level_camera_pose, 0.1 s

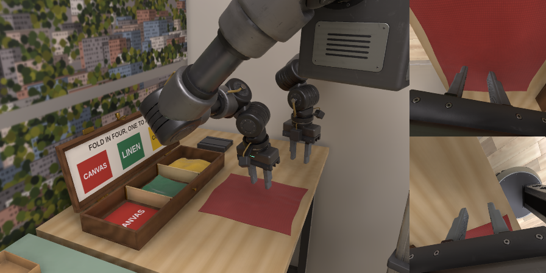R 312 481 1064, 5 100 5, 74 0 -68, 38. L 158 481 898, 17 97 19, -74 0 68, 38. Base. Camera 553, 0 35 93, 100 1 0
R578620516505600505574500432038 L540620475517597519426500568038 B500500500

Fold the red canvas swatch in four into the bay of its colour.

L539620474 B500500528
